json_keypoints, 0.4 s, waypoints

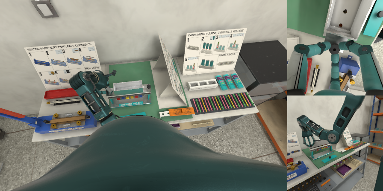R 499 156 163, 5 -16 -99, -97 22 -8, 20, tips 0 -20 151, 15 9 151, -14 8 150. Base. Head -7 62. Camera 93 -8 824, 47 -6 -88, -12 -99 0
{"arm": {"points": [493.5, 175.4, 281.6, 518.4, 151.8, 164.9, 479.8, 160.3, 161.7], "thumb": [0.0, -20.1, 150.6], "index": [15.4, 8.9, 150.7], "middle": [-14.3, 8.2, 150.0]}, "base": [0.0, 0.0, 0.000], "head": [-0.121, 1.082]}

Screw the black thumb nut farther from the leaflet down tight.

{"arm": {"points": [506.0, 175.5, 280.7, 509.3, 148.4, 163.3, 492.8, 162.8, 161.6], "thumb": [0.0, 1.5, 139.0], "index": [-12.1, -7.0, 131.2], "middle": [11.4, -6.5, 131.3]}}
